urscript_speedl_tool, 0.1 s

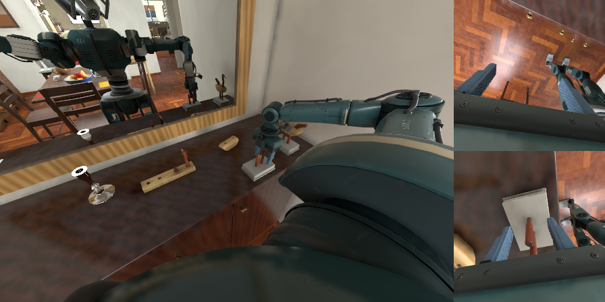R 157 456 469, 0 100 -1, 55 0 -84, 62. L -548 248 -212, 0 100 0, 76 0 65, 110. Base. Head -41 42. Camera 525, 0 67 74, 100 0 0

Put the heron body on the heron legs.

speedl(in_tool([-0.001, 0.000, -0.080, 0.00, 0.00, 0.00]), a=5) # right
rq_move(110) # right
speedl(in_tool([0.000, 0.000, 0.000, 0.00, 0.00, 0.00]), a=5) # left
rq_move(0) # left
set_base([0.000, 0.000, 0.00])
set_head([0.00, 0.00])
